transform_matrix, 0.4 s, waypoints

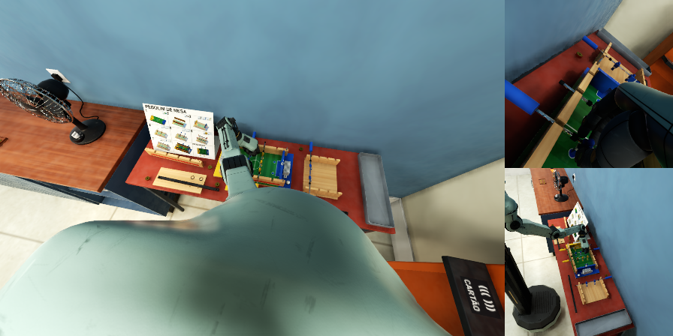R 629 232 70, 0 0 -100, 16 -99 0, 14, tips 20 39 149, 31 72 150, 8 73 150, -13 48 80. Base. Head 20 62. Camera 90 22 945, 44 16 -88, 34 -94 0
matrix: 0.987 0.162 0.001 0.629 0.162 -0.987 0.003 0.232 0.002 -0.003 -1.000 0.070; gripper: 0.014; thumb: 0.020 0.039 0.149; index: 0.031 0.072 0.150; middle: 0.008 0.073 0.150; ring: -0.013 0.048 0.080
base: 0.000 0.000 0.000
head: 0.350 1.083

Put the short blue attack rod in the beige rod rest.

gripper: 0.000; thumb: 0.020 0.044 0.149; index: 0.031 0.065 0.150; middle: 0.008 0.066 0.150
